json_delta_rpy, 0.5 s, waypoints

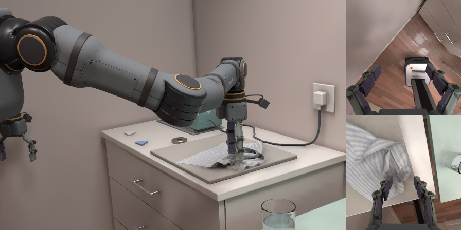R 441 -549 911, 0 0 -100, -91 -42 0, 55. L 532 216 833, 0 0 -100, 0 -100 0, 106. Camera -759 -712 1312, 94 26 -23, 25 -96 -7

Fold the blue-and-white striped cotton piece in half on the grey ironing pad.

{"right": {"position": {"x": -0.7, "y": -7.5, "z": -10.0}, "rotation": {"roll": 0.2, "pitch": 0.3, "yaw": -33.4}, "grip": 0.17}, "left": {"position": {"x": -0.3, "y": -0.3, "z": 0.3}, "rotation": {"roll": 0.0, "pitch": -0.1, "yaw": 0.0}}}
